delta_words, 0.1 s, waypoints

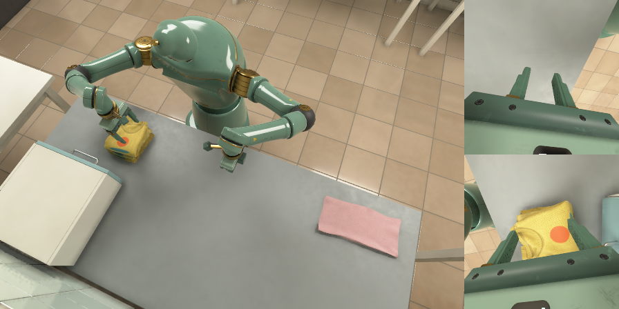R -426 919 496, 17 98 -6, -38 1 -92, 90. L -15 926 353, 0 100 1, 40 -1 92, 40. Base. Camera 1060, -2 92 39, 100 2 0

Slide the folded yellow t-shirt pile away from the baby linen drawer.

R down 1 tipaway 0 L near 1 tipaway 0 B500452500
